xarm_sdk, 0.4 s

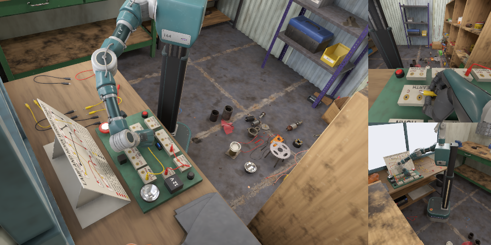R 465 -25 818, -50 -28 -82, -49 87 0, 8, tips 18 30 106, 18 64 108, 6 43 74, -10 40 66, -22 39 59. Base. Camera 1211 182 1791, -67 -3 -74, -19 97 14
arm.set_servo_cartesian([465.3, -24.5, 818.3, 179.8, -35.1, -150.3])
arm.set_gripper_position(72)
arm.move_thumb(18.1, 30.4, 106.3)
arm.move_index(18.0, 63.6, 107.8)
arm.move_middle(6.3, 43.4, 74.1)
arm.move_ring(-10.2, 40.2, 65.8)
arm.move_little(-21.6, 38.8, 59.5)
base.move(0.0, 0.0, 0.0)

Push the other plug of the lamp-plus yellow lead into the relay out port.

arm.set_servo_cartesian([467.0, -24.1, 816.8, 180.1, -36.8, -147.2])
arm.set_gripper_position(71)
arm.move_thumb(18.0, 29.7, 106.7)
arm.move_middle(6.3, 43.4, 73.8)
arm.move_ring(-10.2, 40.3, 65.5)
arm.move_little(-21.3, 38.8, 59.5)
